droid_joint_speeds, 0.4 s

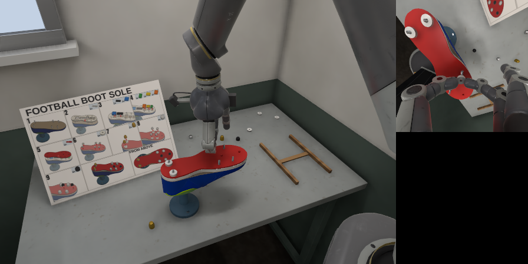R joints 4 30 -25 110 -2 53 14, 505 -217 193, -7 -3 -100, 45 -89 0, 10, tips 0 -20 158, 30 94 177, 0 14 160, -30 95 176. Torso joints 805. Base. Camera 190 271 656, 48 -65 -59, -81 -59 -2

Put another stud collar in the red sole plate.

[0.01, 0.05, 0.02, -0.02, 0.03, -0.03, 0.01, 1.00, 0.000, 0.000, 0.000, 0.000, 0.000, 0.000, 0.000, 0.000, 0.000, 0.000, 0.000, 0.000, 0.000, 0.000, 0.000, 0.000]
